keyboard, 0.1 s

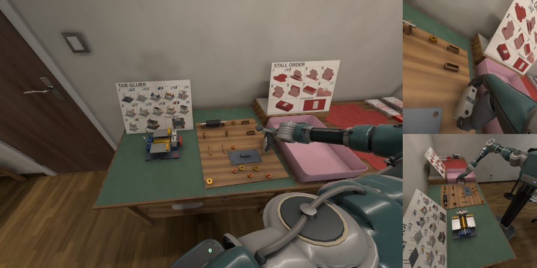R 360 578 466, 1 100 0, 34 0 94, 79, tips 15 0 124, 24 94 125, 6 95 125, -10 40 66, -21 39 60. Base. Head -30 47. Camera 623, 0 73 68, 100 0 0

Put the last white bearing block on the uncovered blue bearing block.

> x18 thumb 0 3 0 index 0 -2 0 middle 0 -1 0 ring 0 0 -1 little 0 0 -1
